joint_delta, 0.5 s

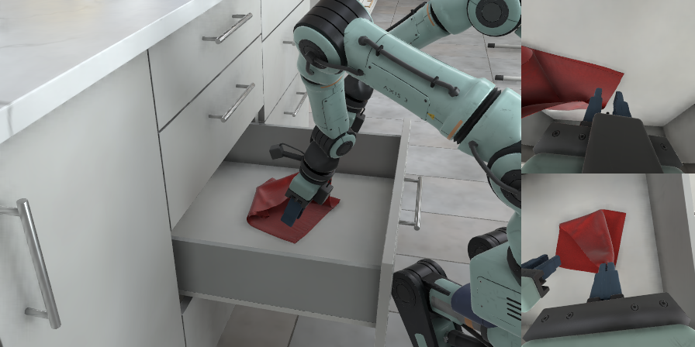R joints -41 62 -37 66 30 34 135, 513 85 497, 26 26 -93, 71 -70 0, 2. L joints 13 44 15 104 -106 36 -64, 432 226 415, 35 20 -91, -51 86 -1, 24. Torso joints 32. Camera -431 761 1075, 77 -41 -48, -49 -87 -3

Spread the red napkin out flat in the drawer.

R500500500500500500500498 L508551488473447494540500
